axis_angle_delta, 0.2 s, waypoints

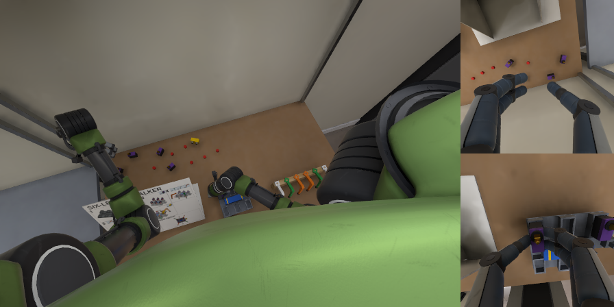R 261 -24 73, 0 -6 -100, 1 -100 6, 15, tips 0 -17 145, 12 16 146, -12 16 146. L 511 361 325, -2 -4 -100, 40 92 -5, 31, tips 0 25 146, 12 -24 147, -12 -24 147. Base. Camera 87 -18 1006, 36 -12 -93, -32 -95 0

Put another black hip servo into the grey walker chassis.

right position: 0.0 0.0 -1.0; gripper: 0.1; thumb: 0.0 1.0 -0.3; index: 0.0 -0.7 -0.3; middle: 0.0 -0.7 -0.2
left position: 0.0 0.0 0.0; gripper: 3.1; thumb: 0.0 0.0 0.0; index: 0.0 0.1 0.0; middle: 0.0 0.1 0.0
base: 0.0 0.0 0.0
